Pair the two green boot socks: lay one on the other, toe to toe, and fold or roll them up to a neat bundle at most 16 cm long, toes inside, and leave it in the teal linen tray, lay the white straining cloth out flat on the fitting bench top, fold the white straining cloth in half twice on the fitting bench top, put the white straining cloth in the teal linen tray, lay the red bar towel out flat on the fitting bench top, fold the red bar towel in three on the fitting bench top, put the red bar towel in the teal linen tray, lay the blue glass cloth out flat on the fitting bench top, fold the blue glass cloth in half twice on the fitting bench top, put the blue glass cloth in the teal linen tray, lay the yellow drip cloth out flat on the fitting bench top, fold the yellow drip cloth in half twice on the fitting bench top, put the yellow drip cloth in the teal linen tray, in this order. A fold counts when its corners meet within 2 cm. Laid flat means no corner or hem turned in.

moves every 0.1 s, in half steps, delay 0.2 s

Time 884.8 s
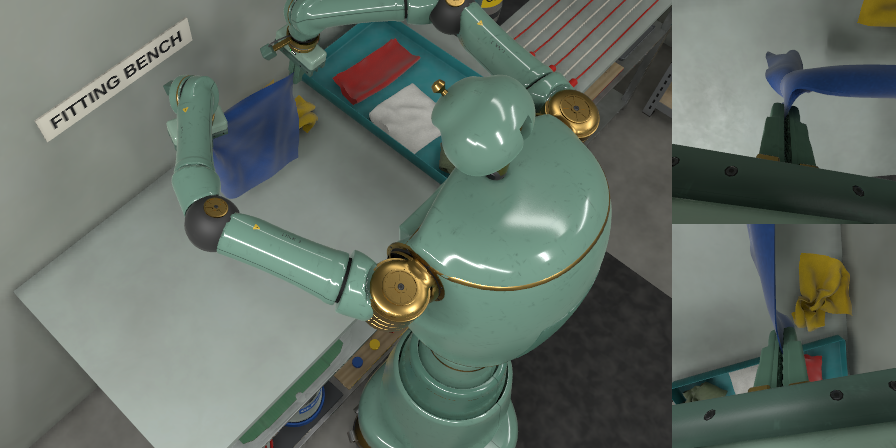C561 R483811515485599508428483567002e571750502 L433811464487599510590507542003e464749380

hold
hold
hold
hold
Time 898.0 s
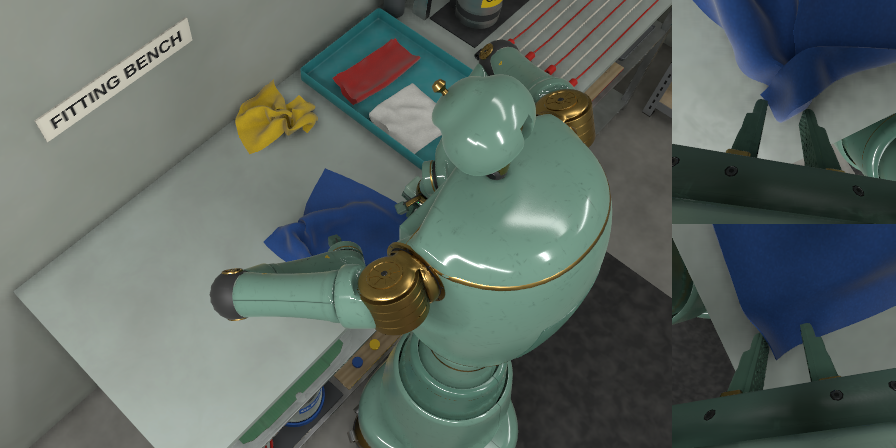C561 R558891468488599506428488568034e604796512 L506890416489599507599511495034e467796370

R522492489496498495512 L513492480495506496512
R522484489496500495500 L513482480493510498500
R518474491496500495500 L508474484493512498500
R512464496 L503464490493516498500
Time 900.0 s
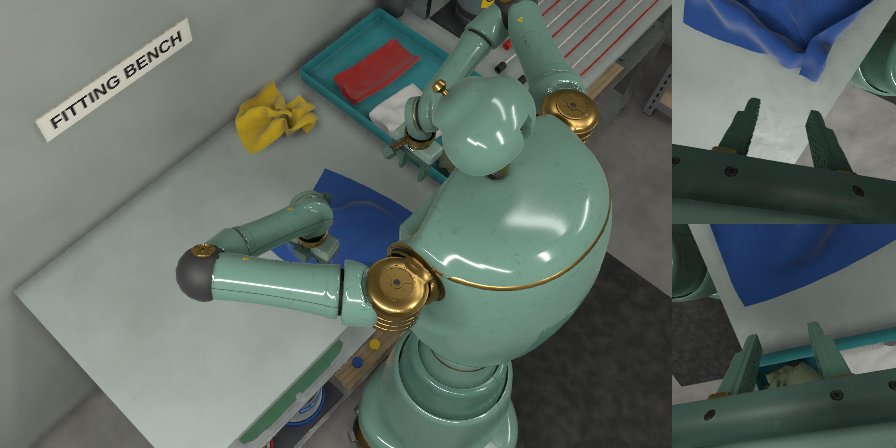C561 R551854481498600500427498568048e607764519 L492854422497600501582503442048e459763365

R480480533500500497500 L468478524498516501500
R483486528 L475486516498512501500
R486490521 L483490510498508501500
R494496509 L492496503498506501500
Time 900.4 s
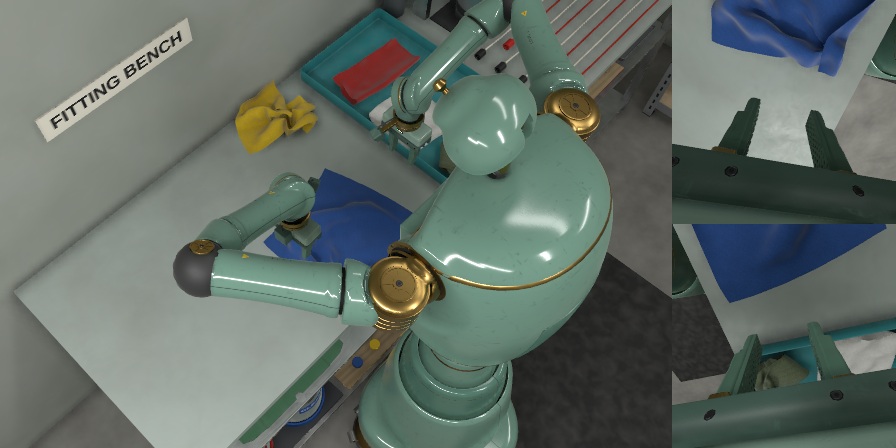C561 R545848489500600500427500568048e607759519 L483847428498600500573502432048e459758364

R503500500502500499500
R506502498
L503502498
hold
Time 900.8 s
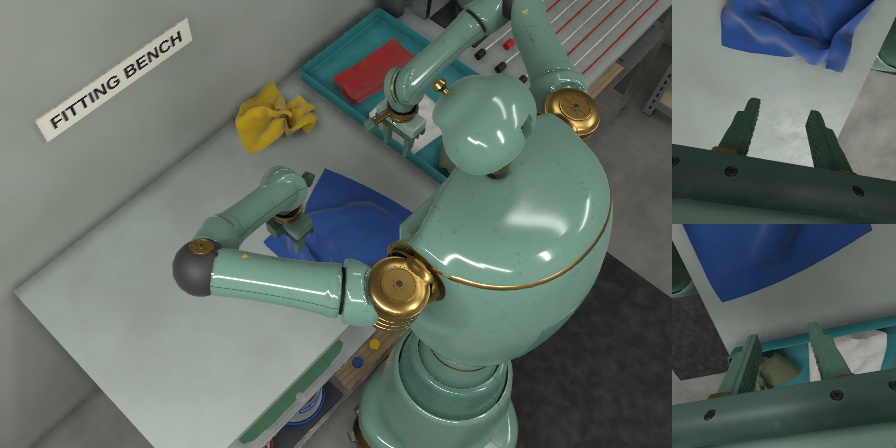C561 R543846492501600500427500568048e607758519 L480846429498600500570501429048e459757364

hold
hold
L503502498
hold
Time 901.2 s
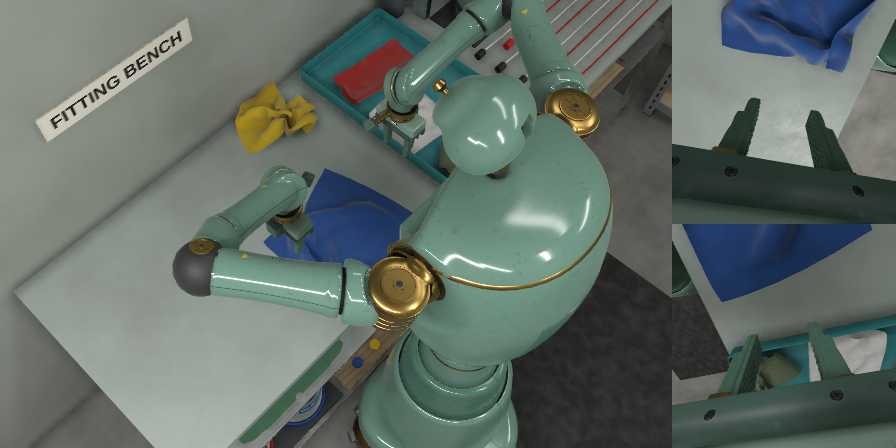C561 R543846493501600500427500568048e607758519 L480846430498600500570501429048e459757364

hold
hold
R497510500502498499500 L504510502
R488520501502496499500 L502520506
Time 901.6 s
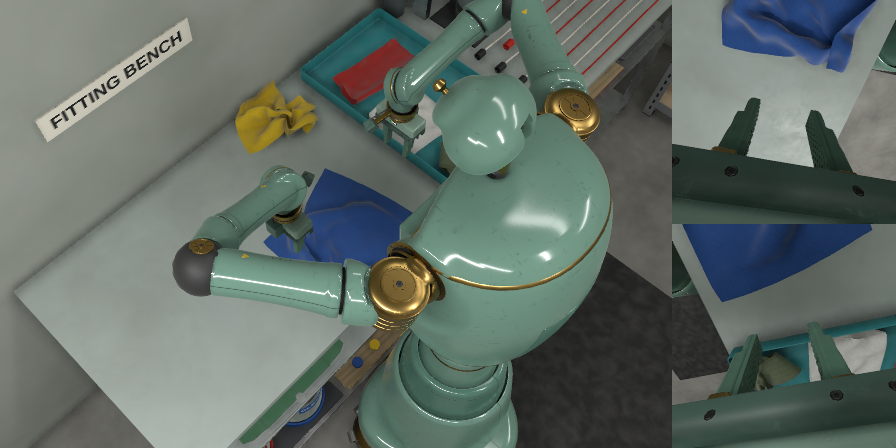C561 R543846492501600500427500568048e607758519 L480846430498600500570501429048e459757364

R478532504502492499500 L498532511498498501500
R470538507502490499503 L496538515498498501503
R465544506500490500500 L496544521
R462546506501488502496 L495548524500500503497
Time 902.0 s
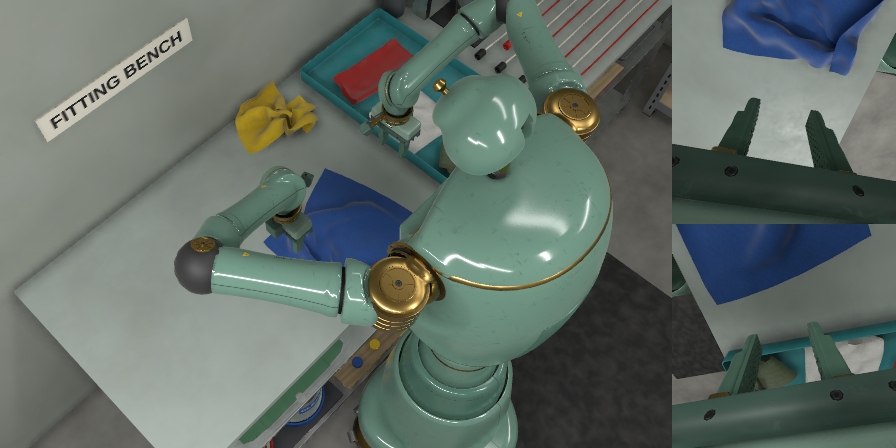C561 R540850493501600501425500566048e603760518 L479849432498600500571501429048e459759366

R461548504501488502500 L495548524
R461548504500488500500 L494548522
R460548503500486500500 L494548522500498500500
R461546502500484503500 L498548524
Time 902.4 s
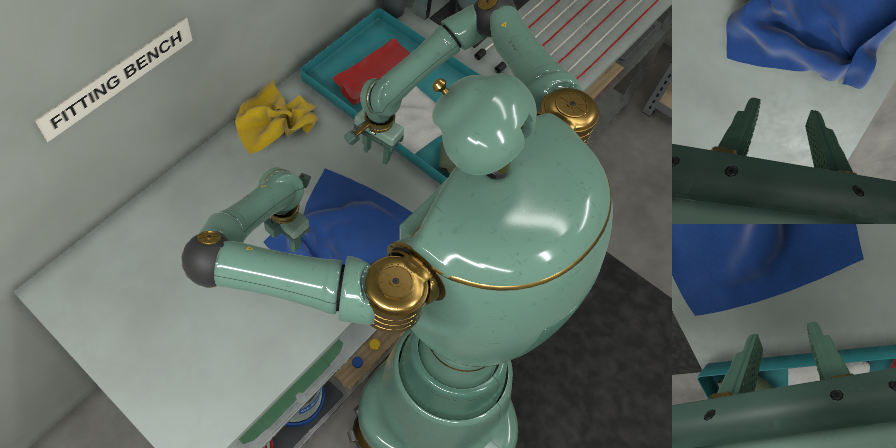C561 R531859495501600501420501560047e595768516 L477859437498600499571501429048e460766373

R462544496500484503500 L501546524
R463544490498484501500 L504544525500502500503
R462546483498482501503 L508544524
R463544478497480502500 L510544523500502500497
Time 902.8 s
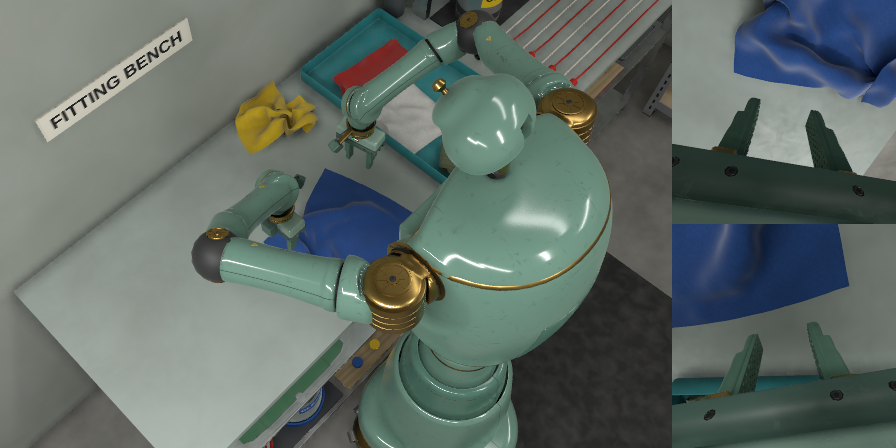C561 R520869498501600500415501552047e587776512 L475870443498600499572501431048e463773379

R466540468496478501497 L511542522
R470534457496478501500 L516536518502504499497
R479522448494480502500 L521526512
R488512444494482502500 L524516505500506497500
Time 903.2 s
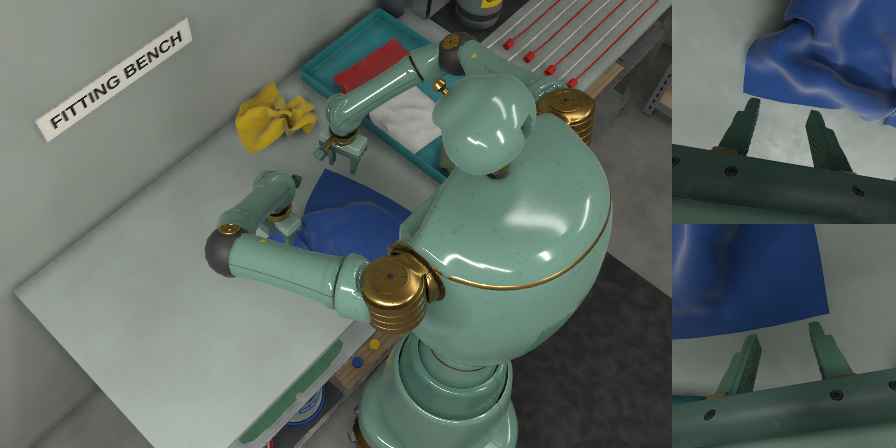C561 R510880501501600500411501545046e578785504 L472879449498600498573500431048e466781385

R497502440 L527506500
hold
R509492428492482503503
hold
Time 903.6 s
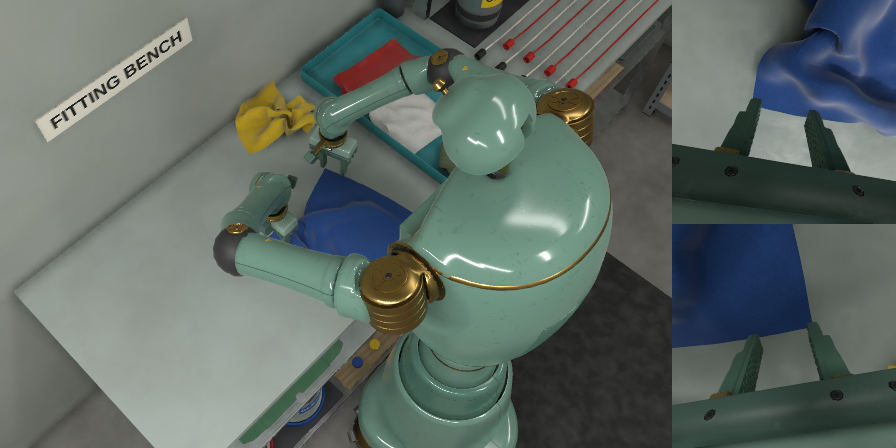C561 R506884503501600500410501543046e573790499 L470884452498600499574501432045e469785388

R508492424491484502497
hold
hold
hold
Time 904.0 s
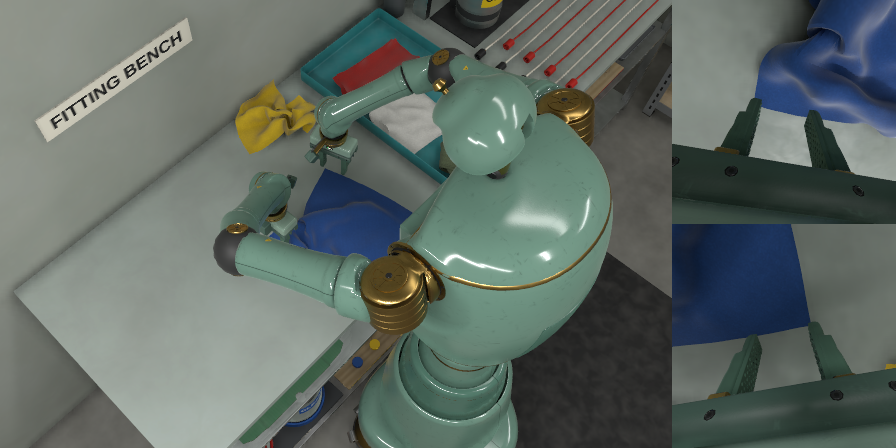C561 R506884504500600501410500543046e574790500 L470884452498600499574501432045e469785387

hold
hold
R508492421493482500503
R505490421 L541496494
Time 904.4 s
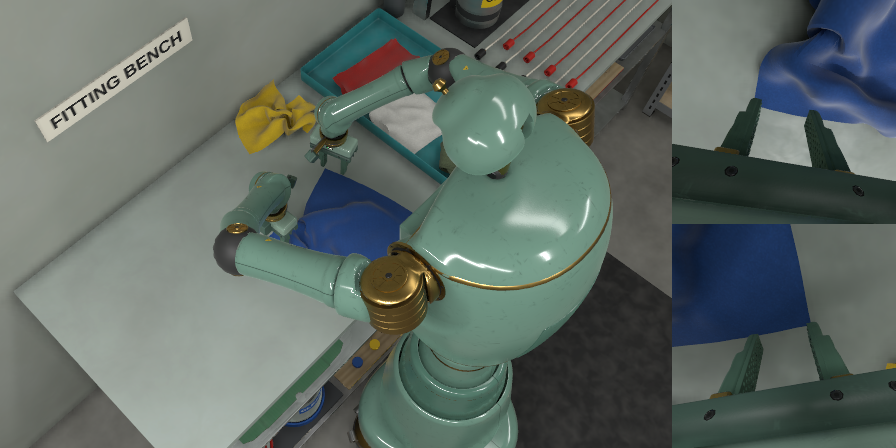C561 R506884504500600501410500543046e574790500 L470884452498600499574501432045e469785387

R504488422490482500497
R507488422490484500500
hold
hold
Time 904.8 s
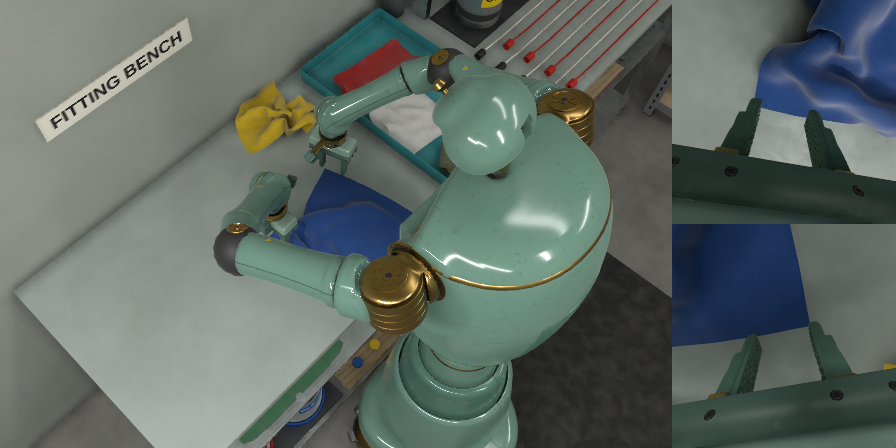C561 R505884504501600501409500542044e573790499 L470884452498600499574501432045e469785388

hold
hold
hold
hold
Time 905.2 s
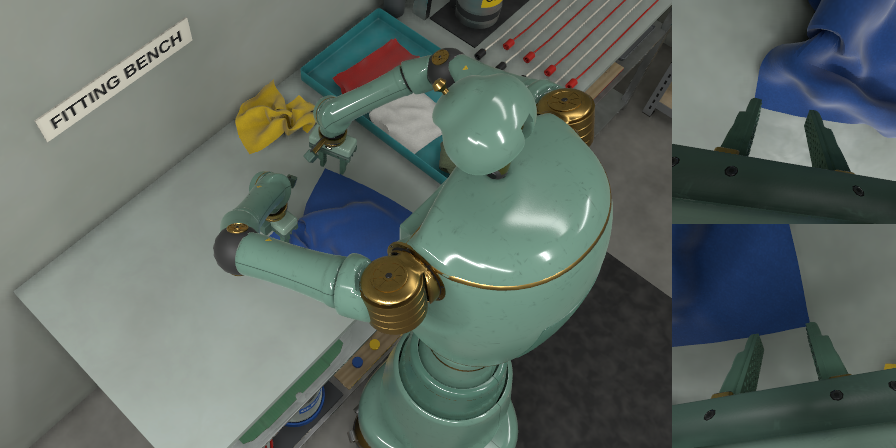C561 R505884504501600501410500543045e573789500 L470884452498600499574501432045e469785388

hold
R508494424
R507502420 L544504495
R505510414491482502500 L545514496500510497500
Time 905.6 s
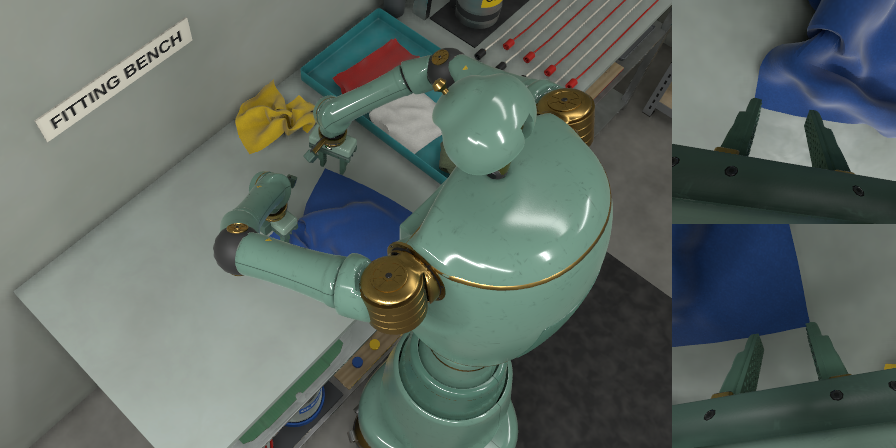C561 R505884504501600501410500543045e574789500 L470884452498600499574501432045e469785388

R504514412 L545518496
R502514413 L544518495499510496500
R501512412490482503500 L541516494499510496500
R503508410 L544514495
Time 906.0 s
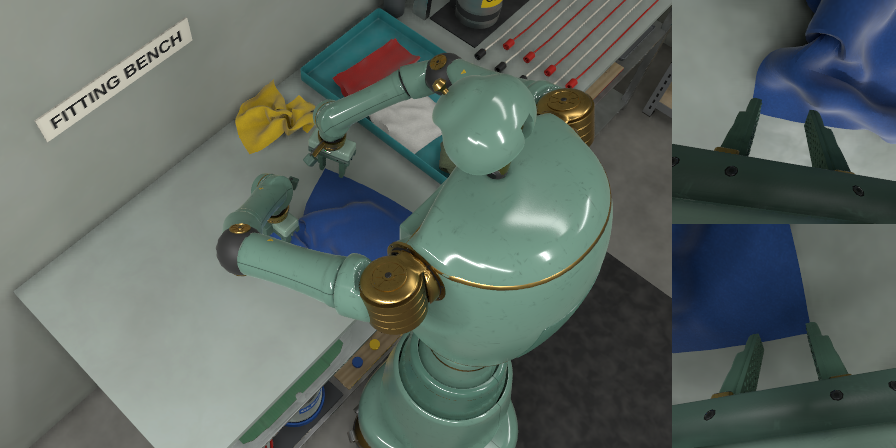C561 R505887503501600501409500542045e572792497 L471887453498600499573501432045e470787388

R504500409 L544508495
hold
hold
hold
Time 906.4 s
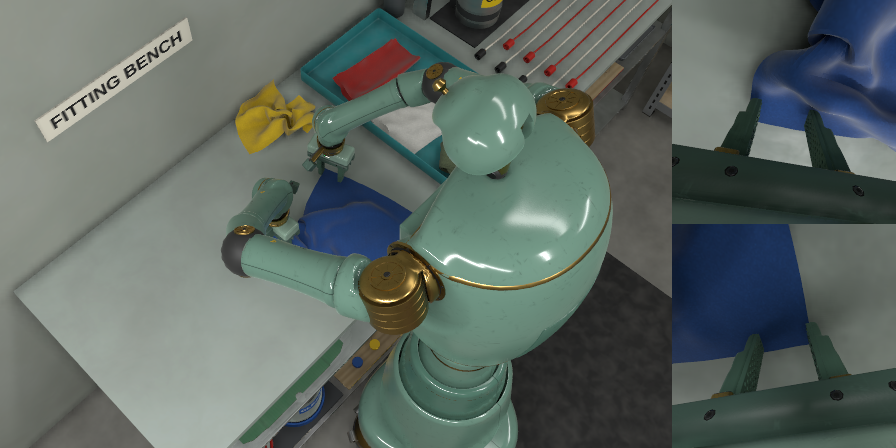C561 R504891502500600501409500542045e571795495 L470891453498600499573501432045e471790389

L546494495
hold
hold
R504486409
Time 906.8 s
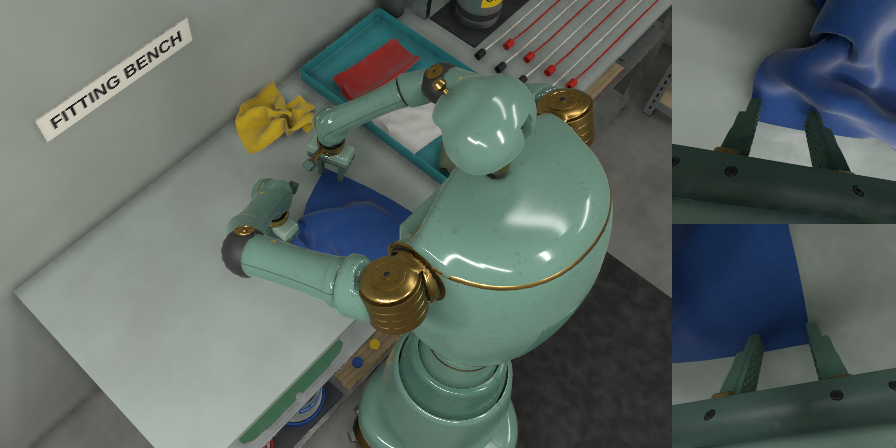C561 R504892503500600501409500542045e571795495 L470891453497600499573501432045e471790389

hold
R506486408
hold
hold
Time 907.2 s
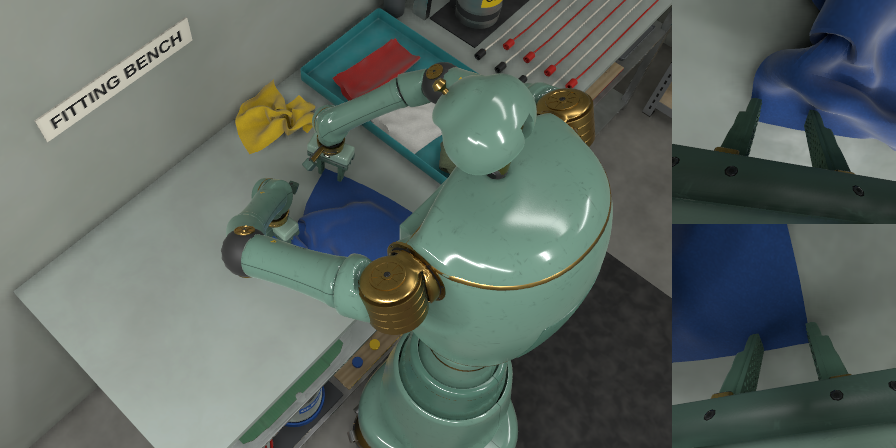C561 R504891503500600501409500542045e571795495 L470891453497600499573501432045e471790389

R505490406488484501500 L546496495
R503494405 L545502496501510494500
R504496402 L545506496
R504496402 L546506495
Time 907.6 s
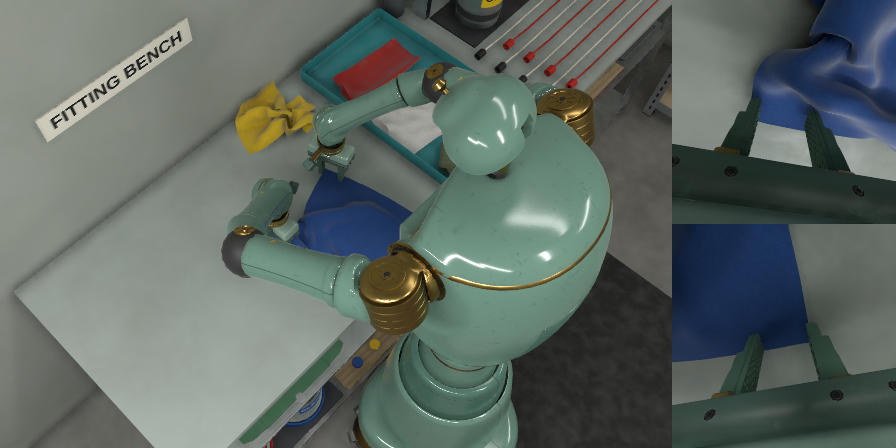C561 R504892503501600501409500542045e571795494 L470891453497600499573501432045e471790389

R504494402488484504500 L548504494
R504494402 L549502495
R505484406491484504500 L549494495 B500500500
R503484405 L552494496
